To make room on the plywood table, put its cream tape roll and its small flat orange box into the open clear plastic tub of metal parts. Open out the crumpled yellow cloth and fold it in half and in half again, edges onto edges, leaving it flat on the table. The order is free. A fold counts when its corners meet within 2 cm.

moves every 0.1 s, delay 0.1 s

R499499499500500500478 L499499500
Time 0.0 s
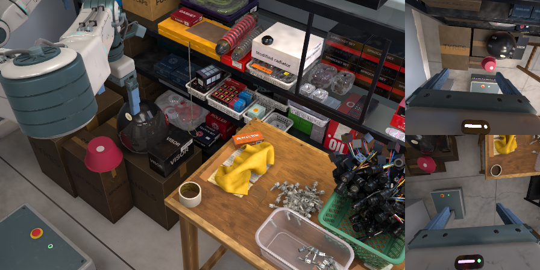C545 R452664439500600500578500437110e455586351 L383699610500600500578500437110e330678545

R502505498500502499500
R509516497501505499500
R515527496501507498500
R520534495502509498500e505580488 L499498499
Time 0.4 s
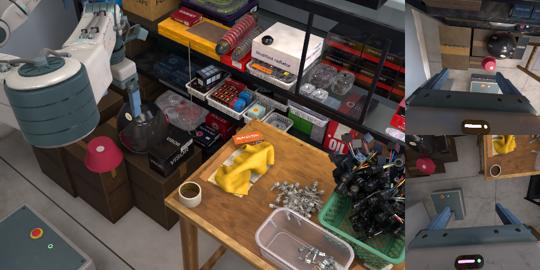C545 R453666439500600501576500435096e455589351 L382699610500600500578500437110e330678545

R522536495501510497500e501557491
R524541495502511497500e500555494
R528547493502513496500e498537497
R531551492502514496500e493548493
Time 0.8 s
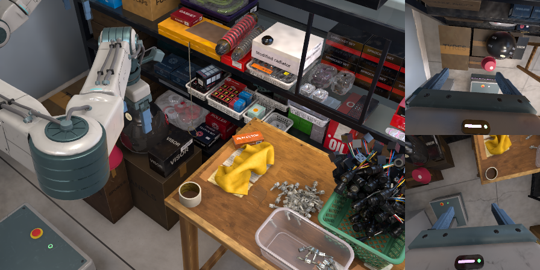C545 R462680438503600502568500427088e456611347 L383699610500600500578500437110e330678545

R533554491502515496500
R533555491502515496500
R533555491503515496500
R533555492502515495500
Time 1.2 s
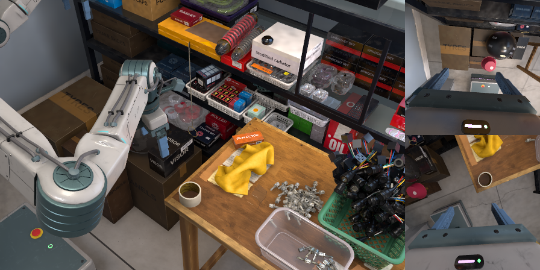C545 R473698436507600504555499416088e453632345 L383699610500600500578500437110e330678545

R532554493502515495500
R532554494502515495500
R532554494502514496500
R529548494502513496500
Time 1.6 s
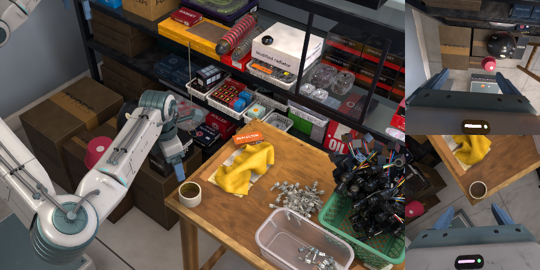C545 R484717433513599505539499408088e444656346 L383699610500600500578500437110e330678545

R523539495502510497500
R515524497502507497500
R508511499
hold
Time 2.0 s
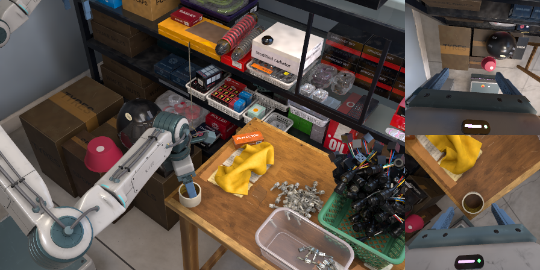C545 R492730432516599505529500404088e437670351 L383699610500600500578500437110e330678545

hold
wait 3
R498497500
R498496500
hold
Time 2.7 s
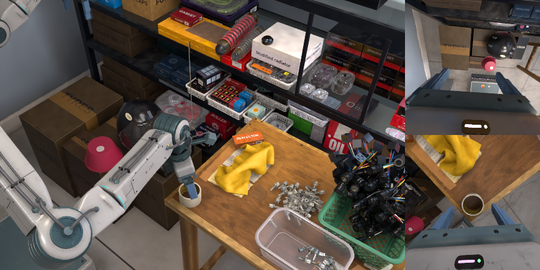C545 R493730432517598505528500404088e437670351 L383699610500600500578500437110e330678545

hold
hold
R499507500499500500496
R499516499
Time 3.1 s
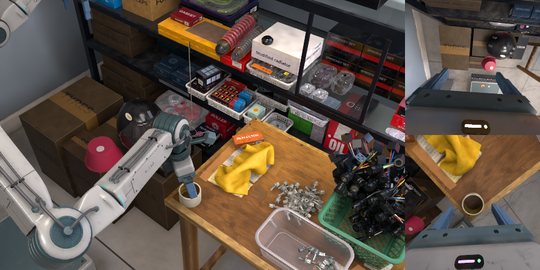C545 R492730432517598505528500404088e437670351 L383699610500600500578500437110e330678545

R499525499
R499527499500500500506
R499526500
R499523500
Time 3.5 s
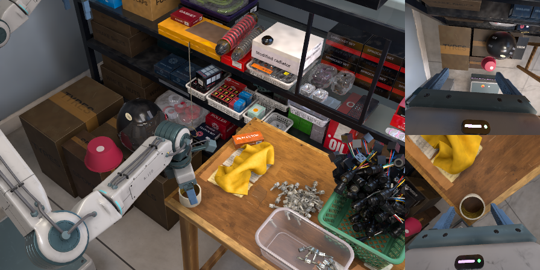C545 R493738432516599505528500404084e434676353 L383699610500600500578500437110e330678545

R499515500
hold
hold
R498498500500500499472
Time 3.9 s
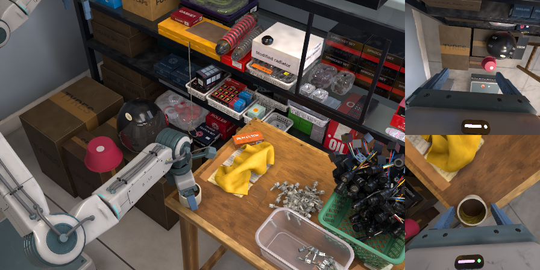C545 R493744432516599505528500404084e431681356 L383699610500600500578500437110e330678545

hold
hold
hold
hold
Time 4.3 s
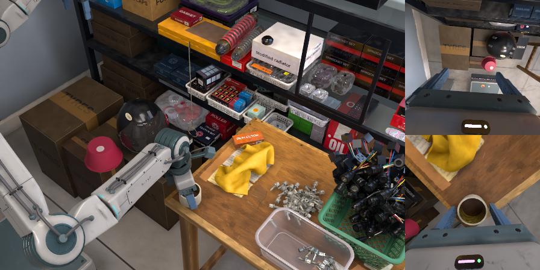C545 R492743432517598505528500404067e430681356 L383699610500600500578500437110e330678545

hold
hold
hold
R500486500
R500473499
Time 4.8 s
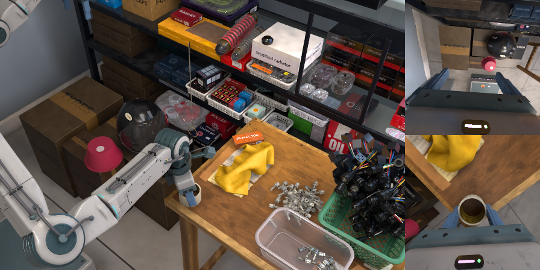C545 R492743432517598505528500404058e430681356 L383699610500600500578500437110e330678545

R504456497
R507448494
R510450492
R510460492
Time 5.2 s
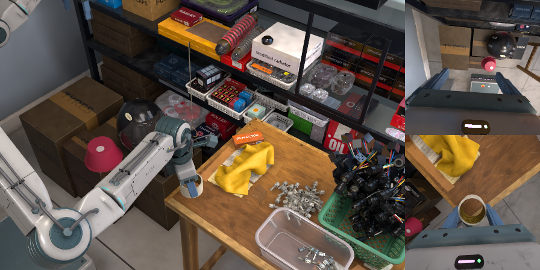C545 R494730431517598505528500404058e436672352 L383699610500600500578500437110e330678545

R507475495
hold
hold
hold
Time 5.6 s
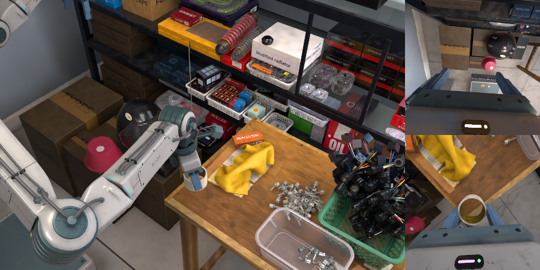C545 R497722429517598505528500404058e442661348 L383699610500600500578500437110e330678545

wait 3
R498498499
R499498498
hold
R499499499
hold
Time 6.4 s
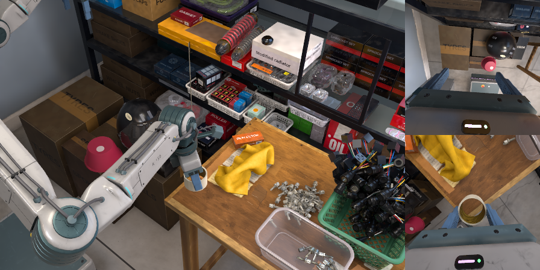C545 R497722429517598504528499404058e443660348 L383699610500600500578500437110e330678545

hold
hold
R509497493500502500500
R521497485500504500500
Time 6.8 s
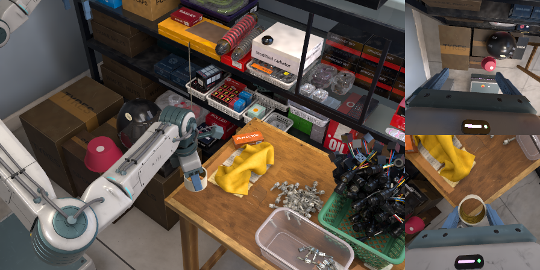C545 R497722429517598505528500404058e442660348 L383699610500600500578500437110e330678545

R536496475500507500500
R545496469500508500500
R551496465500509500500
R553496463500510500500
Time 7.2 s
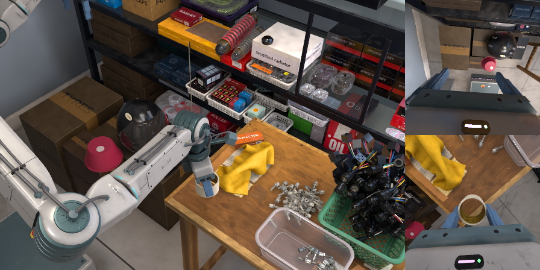C545 R507722423517599503522500402058e445656347 L383699610500600500578500437110e330678545

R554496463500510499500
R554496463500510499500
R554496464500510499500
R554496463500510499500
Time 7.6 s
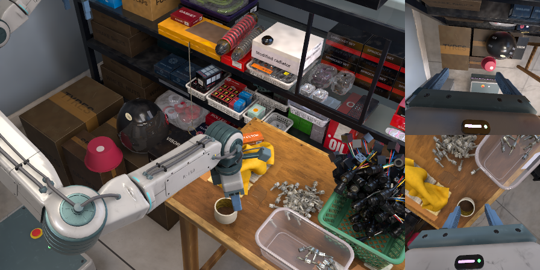C545 R525721411517599502511500401056e448654350 L383699610500600500578500437110e330678545

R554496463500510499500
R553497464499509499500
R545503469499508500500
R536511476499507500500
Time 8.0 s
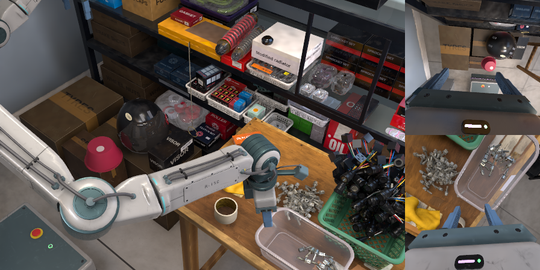C545 R544720398517599500499500400056e452658360 L383699610500600500578500437110e330678545

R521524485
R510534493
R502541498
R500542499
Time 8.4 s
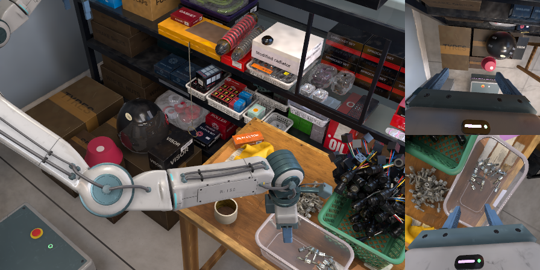C545 R554727392516599499493500400056e456662373 L383699610500600500578500437110e330678545

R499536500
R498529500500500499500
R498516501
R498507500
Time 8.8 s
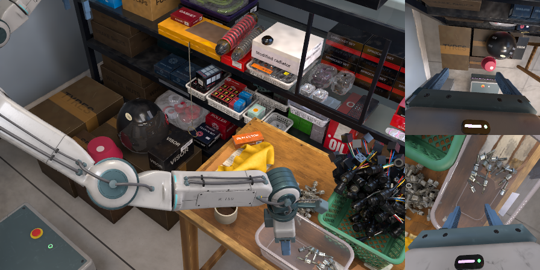C545 R554740392517599499493500400056e457666380 L383699610500600500578500437110e330678545

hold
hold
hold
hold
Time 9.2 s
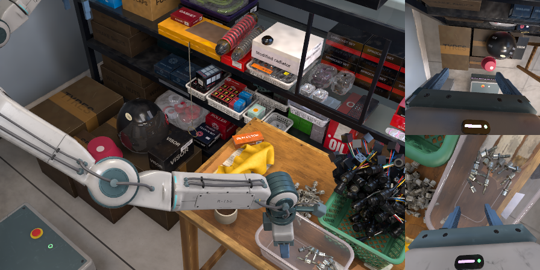C545 R554743392517598499493500400056e457667382 L383699610500600500578500437110e330678545

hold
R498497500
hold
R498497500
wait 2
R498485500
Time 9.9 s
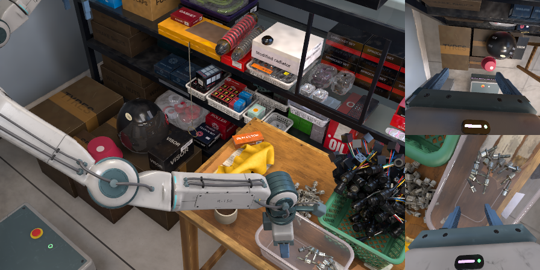C545 R554743392517598499493500400056e457667381 L383699610500600500578500437110e330678545

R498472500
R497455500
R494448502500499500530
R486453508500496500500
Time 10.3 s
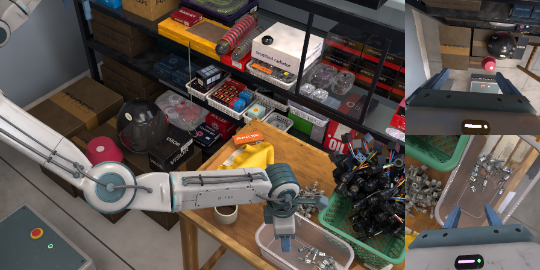C545 R554734392518598499493500400056e456665377 L383699610500600500578500437110e330678545

R476465516500491500500
R463484526500487500500
R453497533500483501500
R446506537501481501500
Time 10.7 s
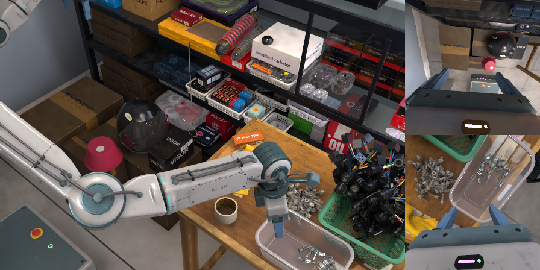C545 R546723398518598500503499400085e453661364 L383699610500600500578500437110e330678545

R444509538501480501500
R444509537501480501500
R446509537501481501500
R454508531500484501500
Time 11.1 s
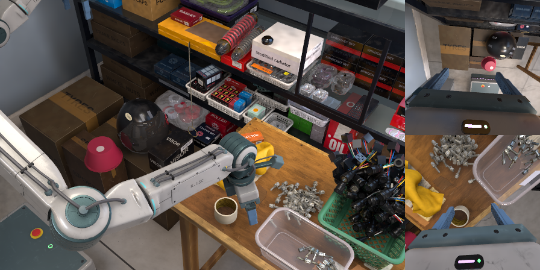C545 R529726410517598504526499403086e448660354 L383699610500600500578500437110e330678545

R463506525500487500500
R477503515500492500500
hold
hold
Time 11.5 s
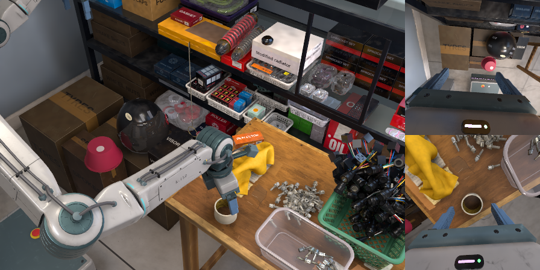C545 R517729418517598506539499408086e444661351 L383699610500600500578500437110e330678545

hold
hold
R500508500501500500497
R500519500501499501500
R500529500501499501507
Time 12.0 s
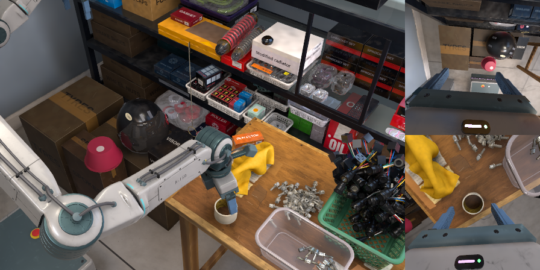C545 R517729418516598506539500408086e444662351 L383699610500600500578500437110e330678545

R500533500
R500531500
R499527500
R498517500
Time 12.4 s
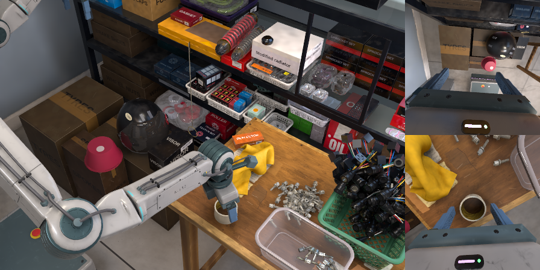C545 R518740418515599508540501408083e441670356 L383699610500600500578500437110e330678545

hold
hold
R499499500500501499470
hold
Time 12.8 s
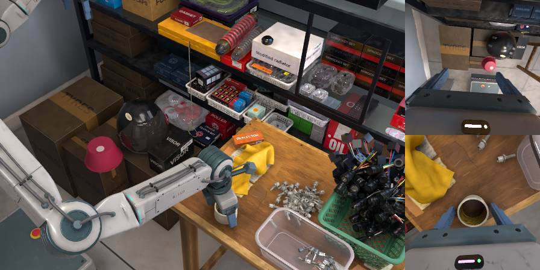C545 R517745418515599507540501408083e440674358 L383699610500600500578500437110e330678545

R499498500
R499498499500500500500
R499498499
hold
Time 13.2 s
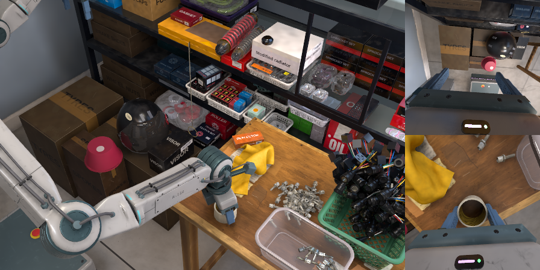C545 R517745418516598507539501408059e440674358 L383699610500600500578500437110e330678545

hold
hold
R499485500
R500471499
R503453496
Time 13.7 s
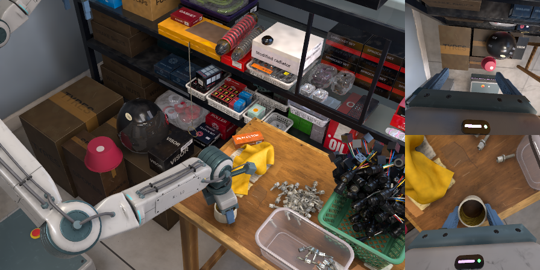C545 R517744418515599507539501408057e440673357 L383699610500600500578500437110e330678545

R507445494
R509447492
R510457492
R507473494
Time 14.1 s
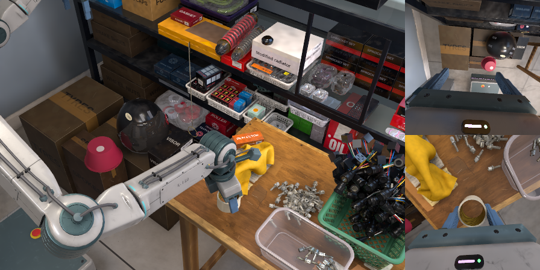C545 R520729417516598507539501408057e445661351 L383699610500600500578500437110e330678545

hold
hold
hold
hold
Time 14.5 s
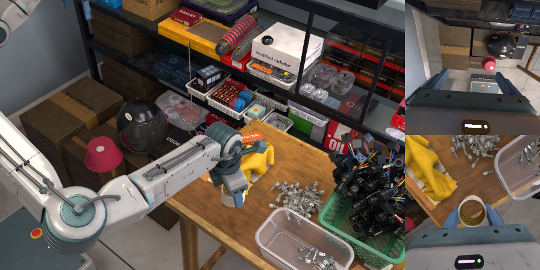C545 R522722415515599507539501408057e447655350 L383699610500600500578500437110e330678545

R510498492500504500500
R522497483500508500500
R538497472500513500500
R548497464500516500500
R554498460499518499500
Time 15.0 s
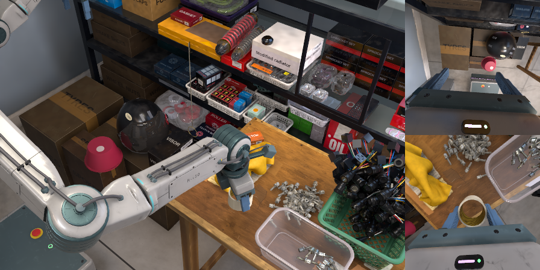C545 R528722411516599506533501406057e448656352 L383699610500600500578500437110e330678545

R555498459499519499500
R550502462499519499500
R542508467499517499500
R528520478499511499500
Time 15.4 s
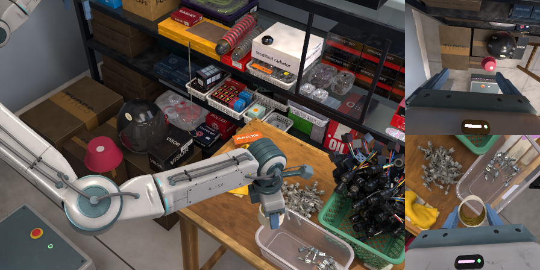C545 R547722398516599503512501401057e453660363 L383699610500600500578500437110e330678545

R515532488
R505541495
R500544498
R499539500
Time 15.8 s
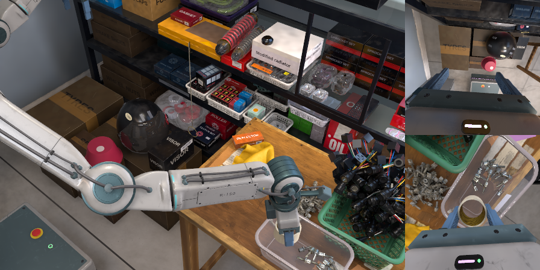C545 R554731392517599501503501400057e457663375 L383699610500600500578500437110e330678545

R498531501500500500500
R498518501
hold
hold
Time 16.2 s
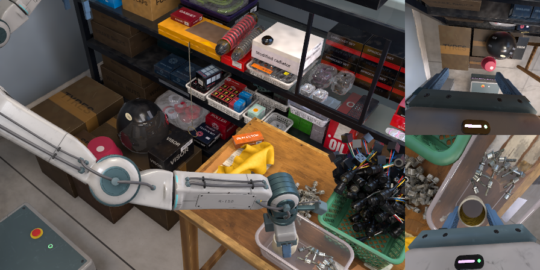C545 R555743392516599501503501400057e458666383 L383699610500600500578500437110e330678545

hold
R498498499500500500515
hold
hold
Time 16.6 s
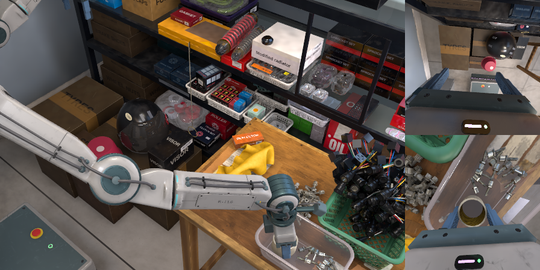C545 R554744392517599501503501400057e458666383 L383699610500600500578500437110e330678545

hold
R498495500
R498484500
R498469500
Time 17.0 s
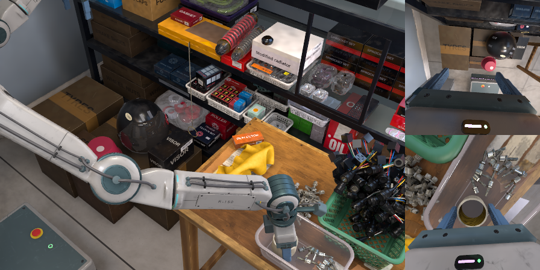C545 R554744392516599501503501400072e458666383 L383699610500600500578500437110e330678545

R498453502
R497445506500500499488
R495451518500499499500
R492463532500498499500
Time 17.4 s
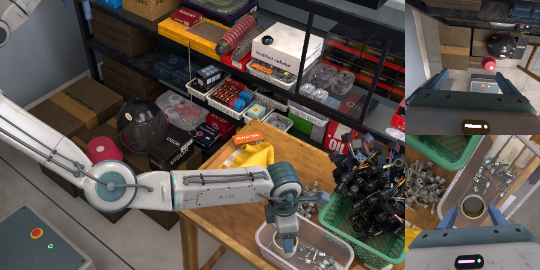C545 R554732393517599501502500400072e457664376 L383699610500600500578500437110e330678545

R490480549501497499500
R488493560501496499500
R487500567500495499500
R486502570500495498500 L499499500
